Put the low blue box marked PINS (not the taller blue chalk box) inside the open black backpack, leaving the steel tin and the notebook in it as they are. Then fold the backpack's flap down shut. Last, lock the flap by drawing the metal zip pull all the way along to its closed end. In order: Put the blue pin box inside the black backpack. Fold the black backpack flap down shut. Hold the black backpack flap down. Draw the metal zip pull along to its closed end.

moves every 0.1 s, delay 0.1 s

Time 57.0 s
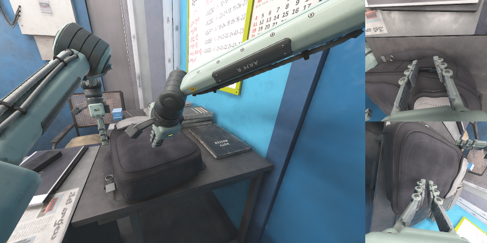C521 R480555348469577556463436567013e564478271 L414578386514597479454525585048e450494331

R525476474500500500540e528484474 L490482498
R521484479500500500527e521488479 L493469494
R514491487e514494487 L497457489
R507496494499500499500 L501454487
R502499498 L501457487500500500500
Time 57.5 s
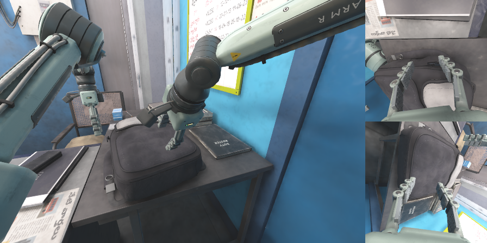C521 R491545338469576557463435567060e577471259 L411562383513597479454524585068e449488327

L501468491
L501480495
L501491498
hold
hold
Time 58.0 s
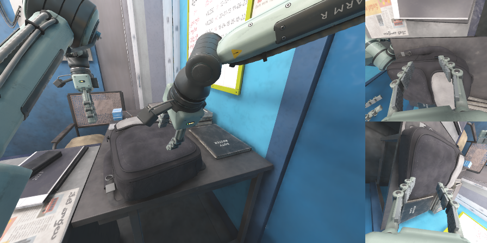C521 R491545337469577556463436567060e577471259 L412549379513597480454524585068e451481322

hold
L500500500
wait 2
L500500499
hold
L500500500
hold
